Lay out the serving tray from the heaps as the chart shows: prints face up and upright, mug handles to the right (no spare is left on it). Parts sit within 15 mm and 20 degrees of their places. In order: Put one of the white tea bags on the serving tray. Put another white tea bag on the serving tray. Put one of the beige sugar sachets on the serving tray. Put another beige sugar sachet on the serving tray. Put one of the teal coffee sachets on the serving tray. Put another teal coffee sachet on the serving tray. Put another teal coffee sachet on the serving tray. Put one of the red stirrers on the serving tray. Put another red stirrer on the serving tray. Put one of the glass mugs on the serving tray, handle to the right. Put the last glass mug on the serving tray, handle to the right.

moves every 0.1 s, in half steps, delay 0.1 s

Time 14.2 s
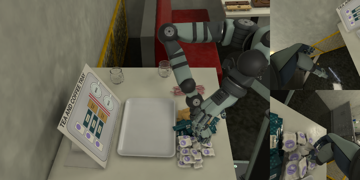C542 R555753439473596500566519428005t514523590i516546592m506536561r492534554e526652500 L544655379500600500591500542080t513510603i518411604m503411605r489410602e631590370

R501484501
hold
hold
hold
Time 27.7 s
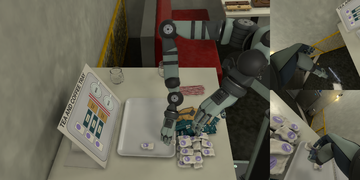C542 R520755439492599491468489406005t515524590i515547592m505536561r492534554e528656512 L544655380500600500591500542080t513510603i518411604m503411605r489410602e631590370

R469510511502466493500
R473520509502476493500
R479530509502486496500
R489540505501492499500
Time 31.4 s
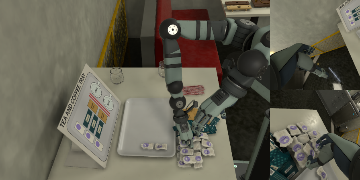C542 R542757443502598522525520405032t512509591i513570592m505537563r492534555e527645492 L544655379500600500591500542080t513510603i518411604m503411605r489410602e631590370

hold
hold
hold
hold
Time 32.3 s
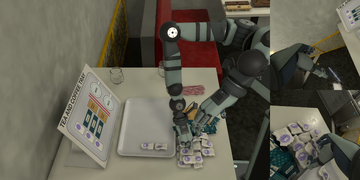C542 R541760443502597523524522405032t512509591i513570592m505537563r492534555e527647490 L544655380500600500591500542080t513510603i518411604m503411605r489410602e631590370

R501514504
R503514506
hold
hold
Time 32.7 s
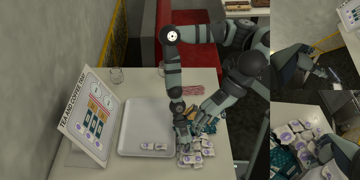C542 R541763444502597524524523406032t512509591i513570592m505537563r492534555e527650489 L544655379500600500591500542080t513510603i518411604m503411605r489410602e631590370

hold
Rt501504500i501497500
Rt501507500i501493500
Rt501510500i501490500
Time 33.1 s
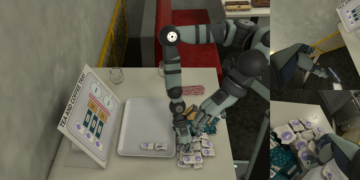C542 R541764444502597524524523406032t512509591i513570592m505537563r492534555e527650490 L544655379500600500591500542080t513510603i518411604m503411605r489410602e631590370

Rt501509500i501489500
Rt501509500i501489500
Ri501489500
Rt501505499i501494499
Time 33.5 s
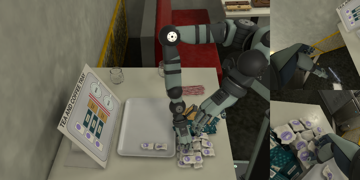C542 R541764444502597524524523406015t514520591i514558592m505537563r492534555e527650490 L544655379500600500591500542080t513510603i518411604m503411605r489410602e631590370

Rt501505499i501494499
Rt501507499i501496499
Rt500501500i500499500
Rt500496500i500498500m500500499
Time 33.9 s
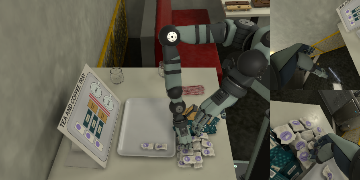C542 R541764444502597524524523406005t515526591i515550592m505537563r492534555e527650490 L544655379500600500591500542080t513510603i518411604m503411605r489410602e631590370

Rt500496500i500498500r500500499
hold
Rm500500499
hold
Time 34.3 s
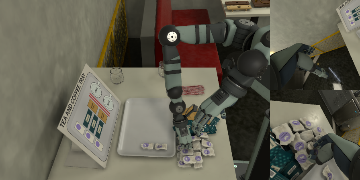C542 R541764444502597524524523406006t515524591i515549592m505537562r492534555e527650490 L544655379500600500591500542080t513510603i518411604m503411605r489410602e631590370

Ri500499500
R501496499
R503488497
R503480497t500501500i500499500
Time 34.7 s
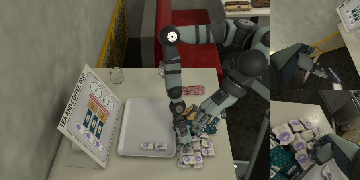C542 R541763444502597524524523406006t515524591i515548592m505537561r492534554e527650489 L544655379500600500591500542080t513510603i518411604m503411605r489410602e631590370

R501474499
R501466499
R501456499i500498500
R501454499
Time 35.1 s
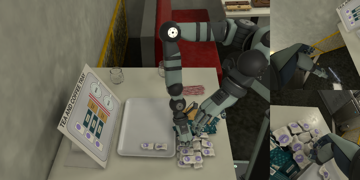C542 R541758443502597524524523406005t515525591i515548592m505537561r492534554e527645490 L544655379500600500591500542080t513510603i518411604m503411605r489410602e631590370

R503464500
R503478503t500501499
R501490501i500499499
hold
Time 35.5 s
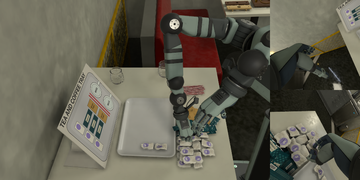C542 R541750443502597524524523406004t515525591i515546592m505537561r492534554e529638492 L544655379500600500591500542080t513510603i518411604m503411605r489410602e631590370

Rt500501500
hold
hold
Rt500502500i500502500m500500502r500500501
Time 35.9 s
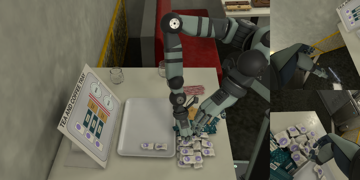C542 R541750443502597524524523406003t515526590i516546591m505537561r492534554e529638492 L544655379500600500591500542080t513510603i518411604m503411605r489410602e631590370

Rt500505500
Rt500501500i500501500m500500501
Rm500500499r500500499
hold
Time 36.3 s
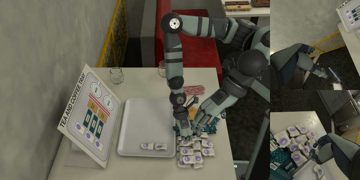C542 R541750443502597524524523406000t515529590i516548591m505537562r492534555e529638492 L544655379500600500591500542080t513510603i518411604m503411605r489410602e631590370

Rt500501500m500500501r500500501
Rm500500501r500500501
R506500506501504501500t500501500i500501500
R511502517501510501500t499493502i499508501
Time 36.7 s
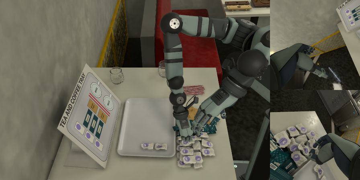C542 R541750443502597524524523406001t515529590i516547591m505537562r492534555e529638492 L544655379500600500591500542080t513510603i518411604m503411605r489410602e631590370

R515504530500514503500t498486502i498518501
R519506540501518504500t497482501i497521500e496508537
R523508544503520506500t498486500e498512532
R523508544504520504500
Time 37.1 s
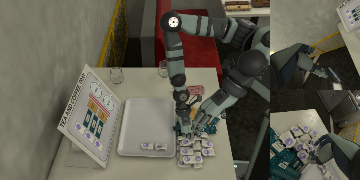C542 R544751449502597525514524404019t513517592i514562593m505537562r492534555e528639497 L544655379500600500591500542080t513510603i518411604m503411605r489410602e631590370

R522508543503520503500t500496499
R522508543501520504500
R520510544503520506500
R520514542504520504500
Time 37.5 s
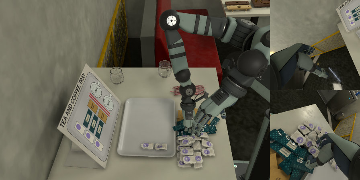C542 R548753457503597526500526403031t512509591i513570592m505537562r492534555e528641504 L544655380500600500591500542080t513510603i518411604m503411605r489410602e631590370

R518520533503516503500
R511532517
R508538506500502500500
R513530496
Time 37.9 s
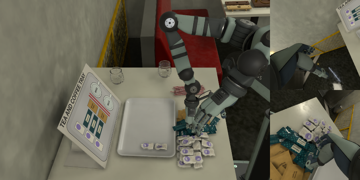C542 R552758466504596527487528405032t513509591i513570592m505537562r492534555e528646508 L544655380500600500591500542080t513510603i518411604m503411605r489410602e631590370

R524520494
R533510491
R537502490
R538498491
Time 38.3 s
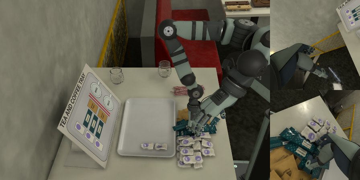C542 R556763464504596527487528405032t513509591i513570592m505537562r492534555e527652505 L544655380500600500591500542080t513510603i518411604m503411605r489410602e631590370

R540498493
R538500491
R537500490
R536502491
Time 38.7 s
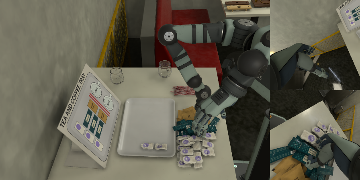C542 R564763462504596527487528405032t513509591i513570592m505537562r492534555e526656500 L544655380500600500591500542080t513510603i518411604m503411605r489410602e631590370

R536502494e502524484
R531504492
R523498495
R511484497
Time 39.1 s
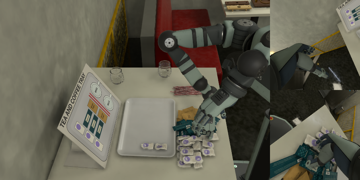C542 R571764460504596527487528405032t513509591i513570592m505537562r492534555e526661496 L544655379500600500591500542080t513510603i518411604m503411605r489410602e631590370

R506478494496498501500
R515484483484494507500
R523492475476492512500
R526498475473490512500
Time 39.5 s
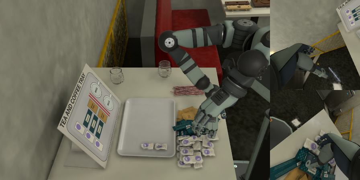C542 R574761458502597522488522403032t512509591i513570592m505537562r492534555e526661498 L544655379500600500591500542080t513510603i518411604m503411605r489410602e631590370

R523500478476490512500
R517500481478494512500
R513502485483496508500
R507504490491496505500
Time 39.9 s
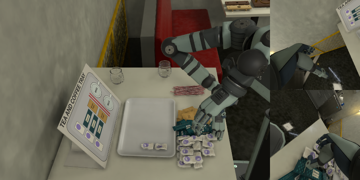C542 R578760452492600505493504400032t512509591i513570592m505537562r492534555e531679512 L544655380500600500591500542080t513510603i518411604m503411605r489410602e631590370

R504504496
hold
hold
hold
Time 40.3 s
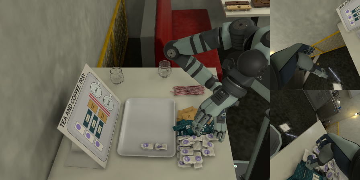C542 R579761451490599501495501400032t512509591i513570592m505537562r492534555e533683513 L544655379500600500591500542080t513510603i518411604m503411605r489410602e631590370

R496502504500492506500
R490504507503482511500
R488504508507476516500
R487506507507474516500
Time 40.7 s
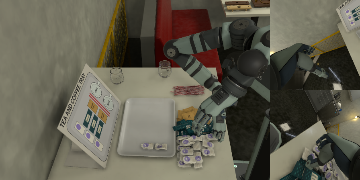C542 R577762451485599501501501400032t512509591i513570592m505537562r492534555e533681513 L544655380500600500591500542080t513510603i518411604m503411605r489410602e631590370

R487510507505476514500
R493512507504480513500
R497516506503488509500
R501520501
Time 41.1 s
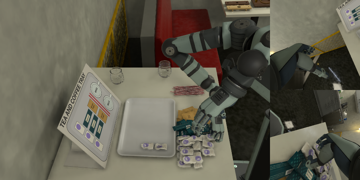C542 R574764453474597502518507402032t512509591i513570592m505537562r492534555e531678511 L544655379500600500591500542080t513510603i518411604m503411605r489410602e631590370

R501520499
R502516496
R503512494
R504506493
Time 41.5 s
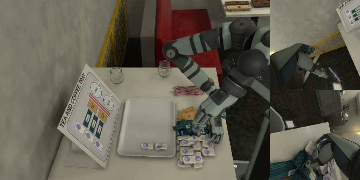C542 R573768453473596502520507402032t512509591i513570592m505537562r492534555e531681509 L544655380500600500591500542080t513510603i518411604m503411605r489410602e631590370

R504502496
hold
hold
R501500501t500502500i500498500
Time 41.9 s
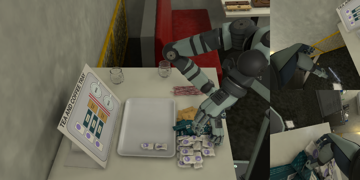C542 R574769451473596502520507402032t512509591i513570591m505537562r492534555e531682508 L544655379500600500591500542080t513510603i518411604m503411605r489410602e631590370

Rt501505500i501495500
Rt501509500i501491500
Rt501510499i501489500
Rt501511499i501489500
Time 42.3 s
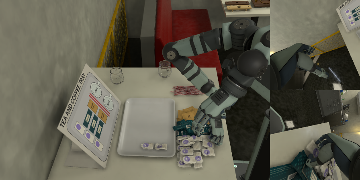C542 R574769452473596502520507402023t513514591i513564592m505537562r492534555e531681508 L544655380500600500591500542080t513510603i518411604m503411605r489410602e631590370

Rt501508500i501489500
Ri501489500
Rt501503500i501495500
Rt501505500i501495500
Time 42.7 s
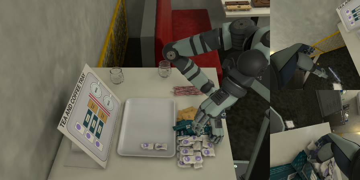C542 R574769452473596502520507402007t514524591i515551592m505537562r492534555e531681508 L544655380500600500591500542080t513510603i518411604m503411605r489410602e631590370

Rt500506500i500499500
Rt499496499i500498499
Rt499496499i500497499m500500499r500500499
hold
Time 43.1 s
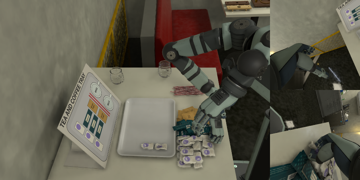C542 R574769452473596502520507402004t514526590i515549592m505537562r492534555e531681508 L544655380500600500591500542080t513510603i518411604m503411605r489410602e631590370

Rt500499500
Rm500500499r500500499
hold
hold
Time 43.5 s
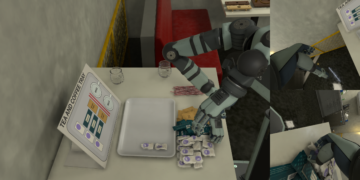C542 R574769452473596502520507402005t514523590i516547591m505536561r492534554e531681508 L544655380500600500591500542080t513510603i518411604m503411605r489410602e631590370

hold
hold
hold
hold
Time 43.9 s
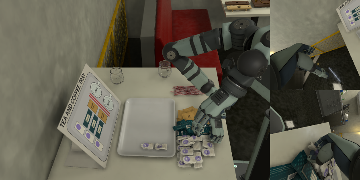C542 R574769452473596502520507402005t514523590i516546591m505536560r492534554e531681508 L544655380500600500591500542080t513510603i518411604m503411605r489410602e631590370

hold
hold
hold
hold
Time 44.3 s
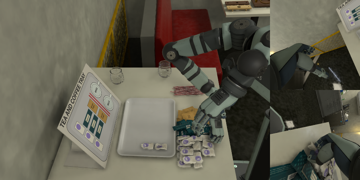C542 R574769452473596502520507402005t514523590i516546591m505536560r492534554e531681508 L544655380500600500591500542080t513510603i518411604m503411605r489410602e631590370

hold
R503490500
R503482500
R501474501
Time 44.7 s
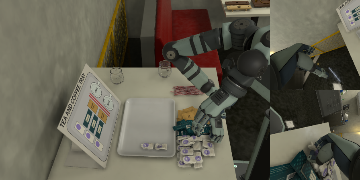C542 R574768451473596502520507402005t514523590i516546591m505536560r492534554e531681508 L544655380500600500591500542080t513510603i518411604m503411605r489410602e631590370

R501466501
R501456501e493466513
R503450500e491460511
R501454499
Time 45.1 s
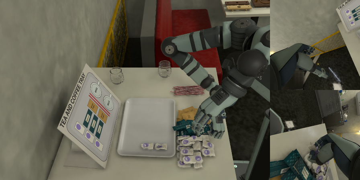C542 R574759452473596502520507402005t514523590i516546591m505536560r492534554e530676510 L544655380500600500591500542080t513510603i518411604m503411605r489410602e631590370

R503466500
R503482500
R501494501
hold
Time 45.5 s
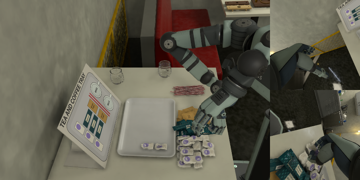C542 R573754451473596502520507402005t514523590i516546591m505536560r492534554e529670510 L544655379500600500591500542080t513510603i518411604m503411605r489410602e631590370

hold
hold
hold
hold
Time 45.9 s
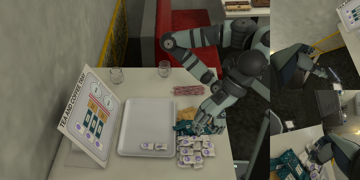C542 R573754452473596502520507402005t514523590i516546591m505536560r492534554e529670511 L544655380500600500591500542080t513510603i518411604m503411605r489410602e631590370

hold
R484500498499502499500
R460500496499504496500
R434500494497506494500
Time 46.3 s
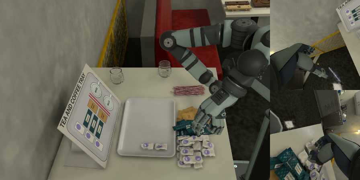C542 R571754451474597501519506402005t514523590i516546591m505536560r492534554e529668510 L544655380500600500591500542080t513510603i518411604m503411605r489410602e631590370

R412500492496508493500
R398502492496510490500
R393502492496510490500
R391502490496510490500e504468513
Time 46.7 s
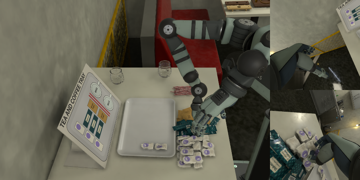C542 R551754450480598500513503401005t514523590i516546591m505536560r492534554e528654511 L544655379500600500591500542080t513510603i518411604m503411605r489410602e631590370

R391504490495510491500
R391504490495510491500
R391502490495510491500
R391502490495510491500
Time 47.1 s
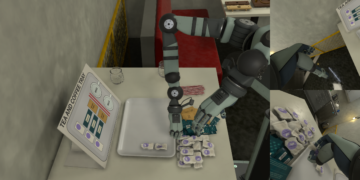C542 R527755448487599497505498400005t514523590i516546591m505536560r492534554e528649513 L544655380500600500591500542080t513510603i518411604m503411605r489410602e631590370

R391502490495510491500
R391500490495510491500
R394500490496510493500
R397502490496510493500
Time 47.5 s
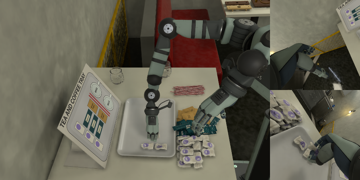C542 R502756446494600494498494400005t514523590i516546591m505536560r492534554e527652509 L544655380500600500591500542080t513510603i518411604m503411605r489410602e631590370

R404506492496510493500
R427516492497508494500
R453528495497504497500
R477540499
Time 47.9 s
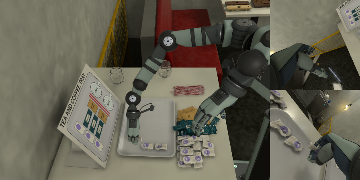C542 R484759444500600492491492401005t514523590i516546591m505536560r492534554e527663502 L544655380500600500591500542080t513510603i518411604m503411605r489410602e631590370

R494544500
R503536500
R503524500
R503512500
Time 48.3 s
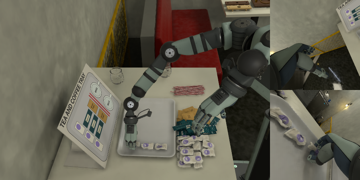C542 R482768444500600491491491401005t514523590i516546591m505536560r492534554e528674498 L544655380500600500591500542080t513510603i518411604m503411605r489410602e631590370

hold
hold
R504498502
hold
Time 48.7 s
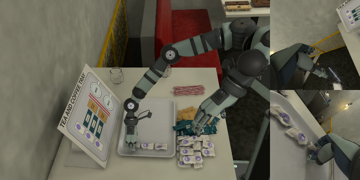C542 R482769444499600491491491401005t514523590i516546591m505536560r492534554e529676498 L544655380500600500591500542080t513510603i518411604m503411605r489410602e631590370

hold
hold
Rt500497500i499506501m500500501r500500501
Rt500493501i498514501
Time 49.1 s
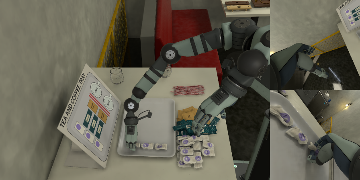C542 R482769444499600491491491401005t514523590i516546591m505536560r492534554e529676498 L544655380500600500591500542080t513510603i518411604m503411605r489410602e631590370

Rt499492500i498517500m500500502
Rr500500501
Rt499496500
hold
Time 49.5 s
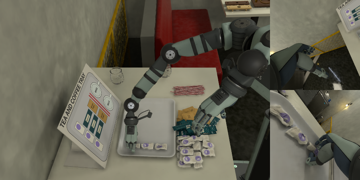C542 R482769444499600491491491401021t513516590i514563591m505536562r492534555e529676498 L544655380500600500591500542080t513510603i518411604m503411605r489410602e631590370

Rt500499500
R503492500
R501476499
R504456502t500497500i500503500
